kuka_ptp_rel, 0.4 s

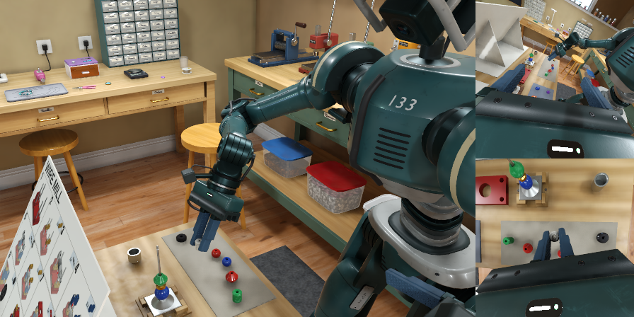R joints 52 42 -68 123 -137 80 48, 438 -102 62, 44 21 -87, 43 -90 0, 17. L joints -7 42 38 112 127 -93 134, 337 314 246, 24 -96 -17, -95 -27 17, 110. Torso joints 430. Base. Camera 597 636 630, -28 -85 -44, -95 31 0

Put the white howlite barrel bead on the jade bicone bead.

R: PTP_REL {A1 10.93, A2 -11.05, A3 3.88, A4 -9.12, A5 9.03, A6 7.56, A7 -3.57}
R: GRIP(8.7)
L: PTP_REL {A1 -0.01, A2 0.00, A3 0.02, A4 0.06, A5 0.00, A6 0.02, A7 0.03}
